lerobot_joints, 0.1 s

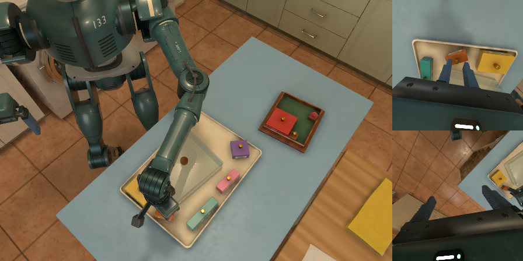R joints 106 42 -73 99 -72 115 -117, 420 -190 1129, 0 0 -100, 0 100 0, 110. L joints 83 13 -84 49 -99 89 -25, 610 122 872, 0 0 -100, -87 -50 0, 27. Torso joints 353. Base. Camera 876 150 1737, -50 14 -86, 25 97 1
{"right_j1.pos": 106.5, "right_j2.pos": 41.7, "right_j3.pos": -72.5, "right_j4.pos": 98.9, "right_j5.pos": -71.8, "right_j6.pos": 115.4, "right_j7.pos": -116.6, "right_grip.pos": 100, "left_j1.pos": 82.5, "left_j2.pos": 13.1, "left_j3.pos": -83.7, "left_j4.pos": 49.0, "left_j5.pos": -98.6, "left_j6.pos": 88.7, "left_j7.pos": -24.5, "left_grip.pos": 24, "t1.pos": 352.8, "forward.pos": 0.0, "left.pos": 0.0, "turn_left.pos": 0.0}

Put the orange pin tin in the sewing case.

{"right_j1.pos": 106.5, "right_j2.pos": 41.7, "right_j3.pos": -72.5, "right_j4.pos": 98.9, "right_j5.pos": -71.8, "right_j6.pos": 115.4, "right_j7.pos": -116.6, "right_grip.pos": 100, "left_j1.pos": 82.4, "left_j2.pos": 13.2, "left_j3.pos": -83.8, "left_j4.pos": 49.0, "left_j5.pos": -98.6, "left_j6.pos": 88.5, "left_j7.pos": -24.7, "left_grip.pos": 24, "t1.pos": 352.8, "forward.pos": -0.1, "left.pos": -0.2, "turn_left.pos": 0.0}
